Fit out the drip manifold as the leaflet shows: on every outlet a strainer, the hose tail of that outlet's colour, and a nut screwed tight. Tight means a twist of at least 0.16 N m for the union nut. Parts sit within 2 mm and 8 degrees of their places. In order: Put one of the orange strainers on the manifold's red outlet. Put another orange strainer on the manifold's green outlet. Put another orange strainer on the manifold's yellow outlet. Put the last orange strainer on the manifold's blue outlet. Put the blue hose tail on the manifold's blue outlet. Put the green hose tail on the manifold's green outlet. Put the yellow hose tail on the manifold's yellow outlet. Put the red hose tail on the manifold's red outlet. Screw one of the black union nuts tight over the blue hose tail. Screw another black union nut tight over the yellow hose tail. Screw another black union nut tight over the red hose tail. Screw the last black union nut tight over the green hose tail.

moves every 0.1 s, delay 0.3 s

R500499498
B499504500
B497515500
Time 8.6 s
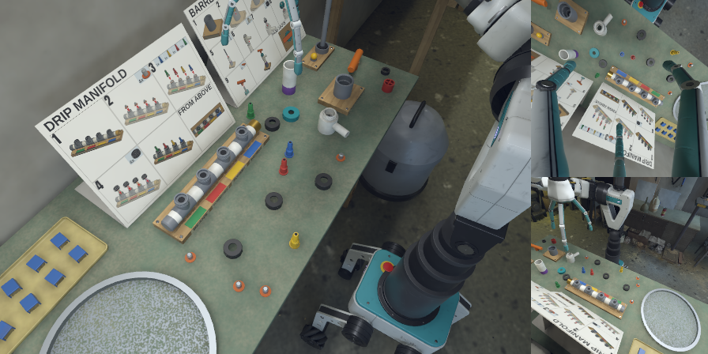C555 R506620415500600500448500415175t500404700i583548700m417548700e571587465

B495530500
B493544500
B491554500
B490558500
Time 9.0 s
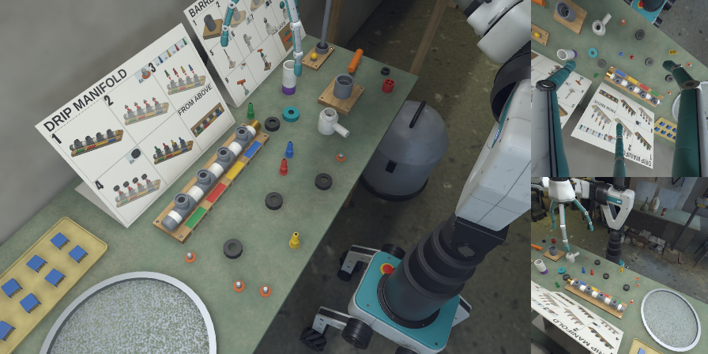C555 R505620414500600499448499415175t500404700i583548700m417548700e570587462

R500499497 B490557500
B491552500
B493543500
B495530500
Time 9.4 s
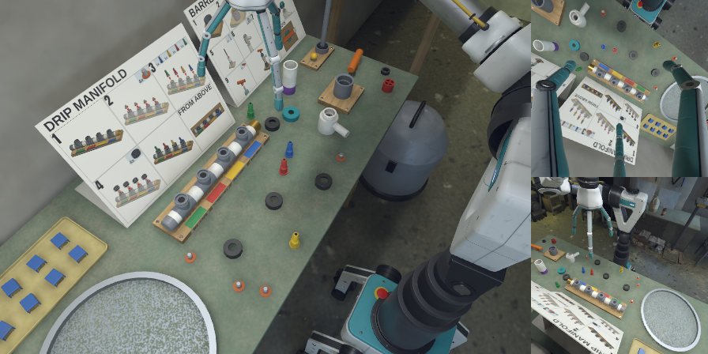C555 R496620391500600500448500415175t500404700i583548700m417548700e560586440

B497516500
hold
hold
hold
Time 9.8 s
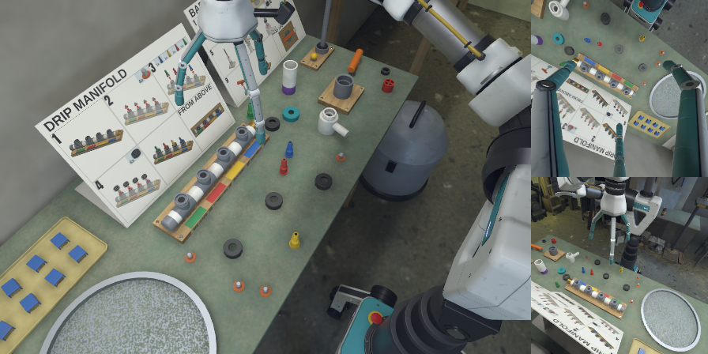C555 R488620372501600500448501415175t500404700i583548700m417548700e555587424

hold
hold
hold
hold
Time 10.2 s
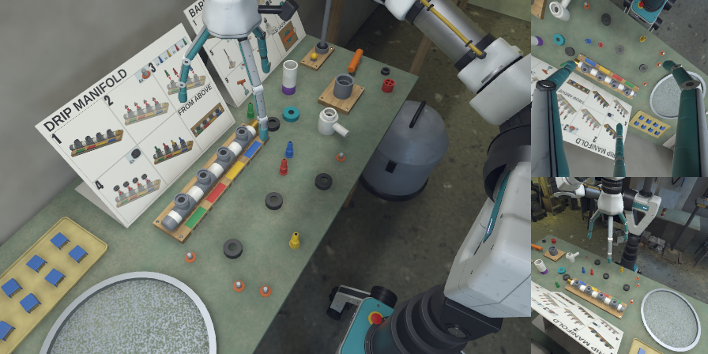C555 R489620374500600499448500415175t500404700i583548700m417548700e556587424

hold
hold
hold
hold
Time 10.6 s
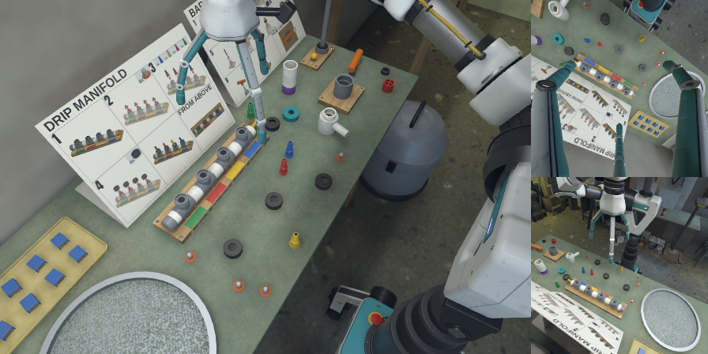C555 R489620373500600500448500415175t500404700i583548700m417548700e555587423

R499500497
R498502496499500501500
R495504494497500502500
R493507492496500504500
R490509490495500505500
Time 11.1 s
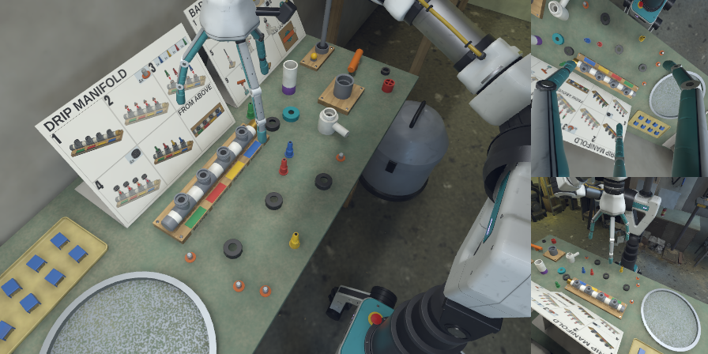C555 R489620373500600500448500415175t500404700i583548700m417548700e555587423

R488511487493500506500
R485512485492500508500
R483514483490500509500e505519510
R481515481489500510500
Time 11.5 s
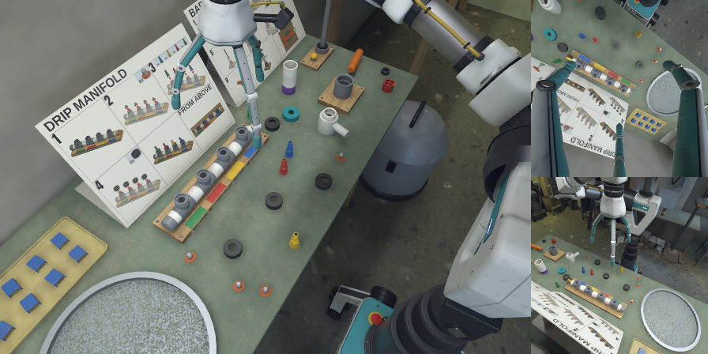C555 R486622371497600496448495415175t500404700i583548700m417548700e554589424

R480515479488500511500
R478514476487500512500
R478513475485500514500e506530511
R477510473484500515500e509530512
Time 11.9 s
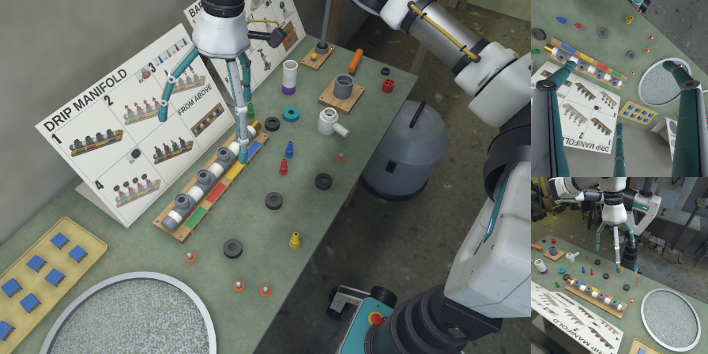C555 R480627365487598485449481416175t500404700i583548700m417548700e555595426

R477507472483500517500
R478504470481499518500
R479501469480499519500e512540511
R481496470479499520500e514540511
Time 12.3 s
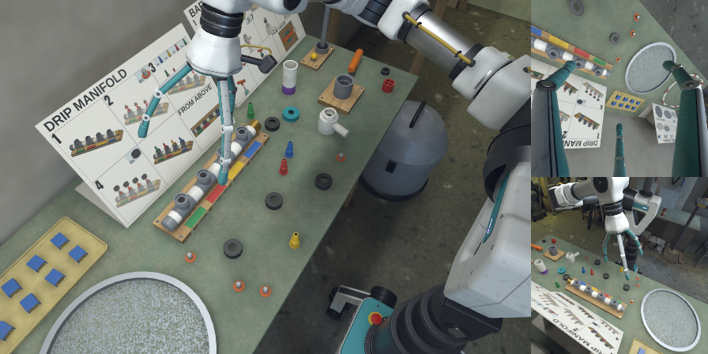C555 R473631358475593472452463420175t500404700i583548700m417548700e556604429

R485490469478499521500e516540510
R489484470477498522500e518543509
R494479472476498523500e521544508
R499474476476498523500e523544508
